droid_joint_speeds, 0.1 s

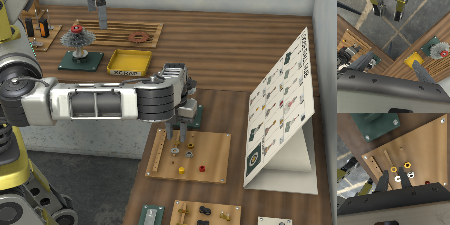R joints 96 32 -114 97 -87 68 14, 450 -134 33, 0 0 -100, 76 -65 0, 29. L joints 131 39 -94 114 128 -97 76, 319 121 324, 0 0 -100, 0 100 0, 110. Torso joints 433. Base. Camera 1 -1300 1046, 28 75 -60, 93 -36 -3

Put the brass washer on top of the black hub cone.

[-0.08, -0.02, -0.02, -0.04, -0.06, -0.06, 0.01, 0.74, 0.00, 0.00, 0.00, 0.00, 0.00, 0.00, 0.00, 0.00, 0.000, 0.000, 0.000, 0.00]
